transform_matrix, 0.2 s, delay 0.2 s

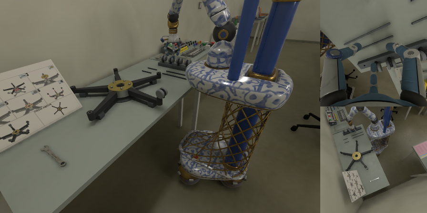R 435 -109 944, -1 0 -100, 60 -80 0, 66, tips 0 -41 147, 36 21 147, -36 21 146. Base. Camera -193 917 1296, 50 -66 -56, -81 -58 -3
matrix: 0.803 0.596 -0.005 0.435 0.596 -0.803 -0.002 -0.109 -0.005 -0.002 -1.000 0.944; gripper: 0.066; thumb: 0.000 -0.041 0.147; index: 0.036 0.021 0.147; middle: -0.036 0.021 0.146
base: 0.000 0.000 0.000

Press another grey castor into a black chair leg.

matrix: 0.638 0.770 0.002 0.449 0.770 -0.638 -0.005 -0.210 -0.003 0.004 -1.000 0.940; index: 0.036 0.021 0.146; middle: -0.035 0.021 0.146
